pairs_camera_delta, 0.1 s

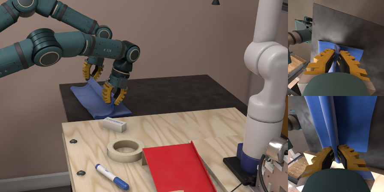R -124 17 1546, -34 91 22, 85 19 49, 5. L -235 -82 1781, -33 92 22, 85 19 49, 3. Camera 629, 3 -93 -37

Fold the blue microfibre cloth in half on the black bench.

R: position x=-2 y=-2 z=-2 rotation rx=-0.5 ry=-1.2 rz=-1.0 grip=+1 | L: position x=-3 y=-2 z=-3 rotation rx=+0.5 ry=-0.9 rz=-0.4 grip=+1
